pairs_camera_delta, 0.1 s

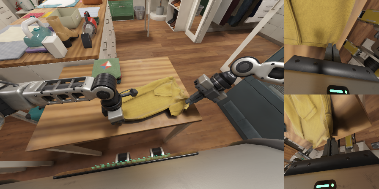R 215 34 434, -52 58 63, 80 58 13, 2. L -99 113 431, 4 65 76, 31 72 -63, 2. Base. Head -8 55. Camera 1266, 0 -57 -82

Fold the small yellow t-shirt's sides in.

R: position x=-4 y=-13 z=+1 rotation rx=-5.0 ry=+0.3 rz=+6.5 grip=-2 | L: position x=-2 y=-6 z=+2 rotation rx=-2.0 ry=+0.5 rz=-1.0 grip=-2 | base forward=+0 left=+0 turn_left=+0.0
